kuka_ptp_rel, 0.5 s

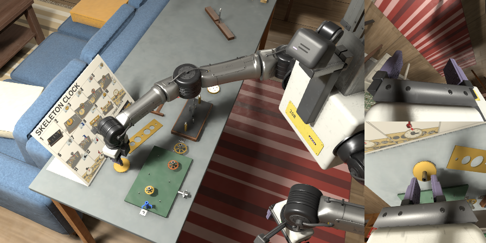R joints 85 15 -92 37 -91 85 -113, 720 -205 867, 0 0 -100, -70 -71 0, 28. L joints -16 129 26 125 125 -74 45, 377 311 1086, 0 0 -100, 0 -100 0, 94. Torso joints 404. Base. Camera 731 486 1946, -22 -56 -80, -93 36 0

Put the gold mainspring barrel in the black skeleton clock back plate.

R: PTP_REL {A1 -1.29, A2 -1.34, A3 -0.05, A4 -2.94, A5 -0.21, A6 -1.18, A7 -1.03}
